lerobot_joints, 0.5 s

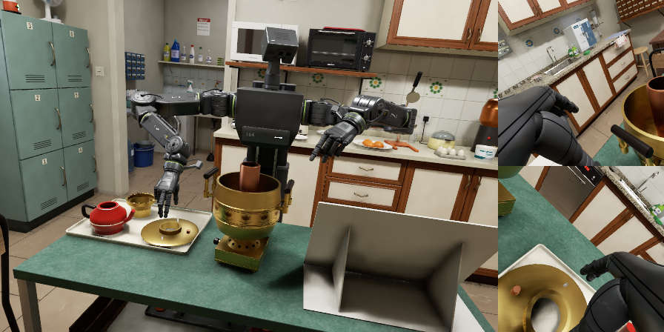R joints 85 66 -110 119 37 -55 77, 494 -257 95, 1 1 -100, 100 -2 1, 81, tips 12 -11 103, 20 89 104, 6 89 105, -8 34 55, -18 33 50. L joints 97 61 -86 101 98 -45 19, 575 179 336, 7 -39 -92, -88 41 -25, 60, tips 12 10 103, 12 -88 104, 5 -37 62, -8 -34 55, -18 -33 50. Torso joints 702. Base. Camera 1371 96 532, -95 -12 -29, -15 99 8
{"right_j1.pos": 85.1, "right_j2.pos": 65.7, "right_j3.pos": -110.0, "right_j4.pos": 119.4, "right_j5.pos": 36.6, "right_j6.pos": -54.6, "right_j7.pos": 77.0, "right_grip.pos": 100, "right_thumb_x.pos": 12.5, "right_thumb_y.pos": -10.7, "right_thumb_z.pos": 102.9, "right_index_x.pos": 20.0, "right_index_y.pos": 89.3, "right_index_z.pos": 104.2, "right_middle_x.pos": 5.8, "right_middle_y.pos": 89.2, "right_middle_z.pos": 105.5, "right_ring_x.pos": -7.9, "right_ring_y.pos": 33.6, "right_ring_z.pos": 54.9, "right_little_x.pos": -18.0, "right_little_y.pos": 33.1, "right_little_z.pos": 50.0, "left_j1.pos": 96.5, "left_j2.pos": 60.9, "left_j3.pos": -85.8, "left_j4.pos": 101.4, "left_j5.pos": 98.1, "left_j6.pos": -44.7, "left_j7.pos": 19.3, "left_grip.pos": 74, "left_thumb_x.pos": 12.0, "left_thumb_y.pos": 10.4, "left_thumb_z.pos": 102.8, "left_index_x.pos": 12.5, "left_index_y.pos": -87.7, "left_index_z.pos": 104.2, "left_middle_x.pos": 5.3, "left_middle_y.pos": -36.5, "left_middle_z.pos": 62.4, "left_ring_x.pos": -8.2, "left_ring_y.pos": -34.0, "left_ring_z.pos": 55.4, "left_little_x.pos": -17.6, "left_little_y.pos": -33.3, "left_little_z.pos": 49.6, "t1.pos": 701.9, "forward.pos": 0.0, "left.pos": 0.0, "turn_left.pos": 0.0}

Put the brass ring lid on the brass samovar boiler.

{"right_j1.pos": 83.0, "right_j2.pos": 64.5, "right_j3.pos": -110.2, "right_j4.pos": 118.0, "right_j5.pos": 34.7, "right_j6.pos": -54.3, "right_j7.pos": 78.6, "right_grip.pos": 100, "right_thumb_x.pos": 12.5, "right_thumb_y.pos": -11.0, "right_thumb_z.pos": 103.7, "right_index_x.pos": 20.0, "right_index_y.pos": 88.7, "right_index_z.pos": 104.3, "right_middle_x.pos": 5.7, "right_middle_y.pos": 89.4, "right_middle_z.pos": 105.4, "right_ring_x.pos": -7.9, "right_ring_y.pos": 33.6, "right_ring_z.pos": 55.0, "right_little_x.pos": -17.8, "right_little_y.pos": 33.1, "right_little_z.pos": 49.5, "left_j1.pos": 98.6, "left_j2.pos": 64.6, "left_j3.pos": -83.9, "left_j4.pos": 107.8, "left_j5.pos": 92.1, "left_j6.pos": -43.4, "left_j7.pos": 6.6, "left_grip.pos": 75, "left_thumb_x.pos": 12.1, "left_thumb_y.pos": 10.4, "left_thumb_z.pos": 102.8, "left_index_x.pos": 12.5, "left_index_y.pos": -88.8, "left_index_z.pos": 104.2, "left_middle_x.pos": 5.3, "left_middle_y.pos": -37.0, "left_middle_z.pos": 61.9, "left_ring_x.pos": -8.2, "left_ring_y.pos": -34.2, "left_ring_z.pos": 54.9, "left_little_x.pos": -17.4, "left_little_y.pos": -33.3, "left_little_z.pos": 49.7, "t1.pos": 701.9, "forward.pos": 0.0, "left.pos": 0.0, "turn_left.pos": 0.0}
